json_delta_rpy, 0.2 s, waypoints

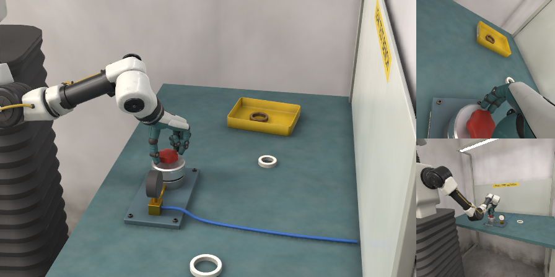R 535 -268 945, 0 -2 -100, 65 76 -1, 56, tips 15 11 124, 24 82 126, 6 82 125, -10 41 66, -21 39 60. Base. Camera 698 -1535 1679, -5 88 -48, 100 5 0

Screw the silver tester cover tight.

{"arm": {"position": {"x": 0.2, "y": 0.1, "z": 0.6}, "rotation": {"roll": 0.9, "pitch": 0.5, "yaw": 26.1}, "thumb": {"thumb_x": -0.1, "thumb_y": 0.0, "thumb_z": 0.0}, "index": {"index_x": 0.0, "index_y": -0.2, "index_z": 0.0}, "middle": {"middle_x": -0.3, "middle_y": 0.1, "middle_z": 0.0}, "ring": {"ring_x": -0.1, "ring_y": 0.0, "ring_z": -0.6}, "little": {"little_x": 0.3, "little_y": 0.0, "little_z": 0.0}}}
